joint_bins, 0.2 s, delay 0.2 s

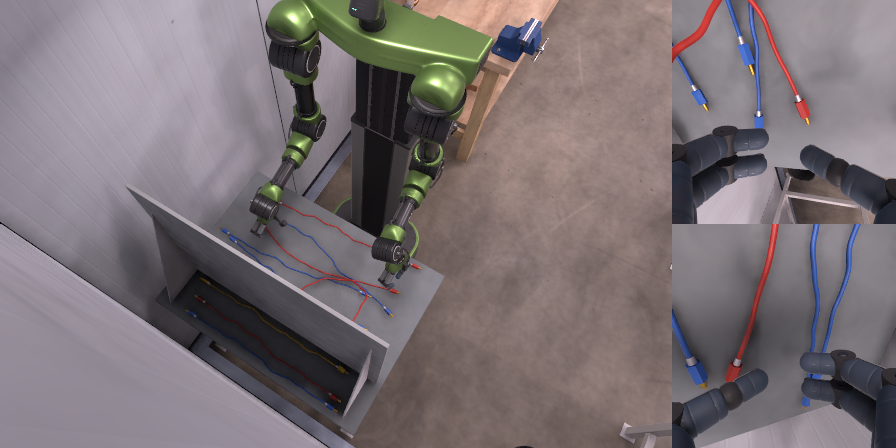R joints -6 -9 98 -11 -112 4, 401 -237 921, 32 -19 -93, 95 10 30, 24, tips 0 -21 130, 12 21 131, -12 21 130. L joints 7 -20 113 -20 -111 -22, 329 298 953, 30 12 -95, -93 28 -26, 24, tips 0 21 129, 12 -20 130, -12 -20 131. Torso joints 828. Base. Camera 900 476 2692, -34 -25 -91, -54 84 -3

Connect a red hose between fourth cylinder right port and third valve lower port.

137 132 117 138 126 148 49 128 128 128 128 128 128 128 128 128 127 138 108 138 126 160 50 128 128 128 128 128 128 128 128 128 128 128 128 128
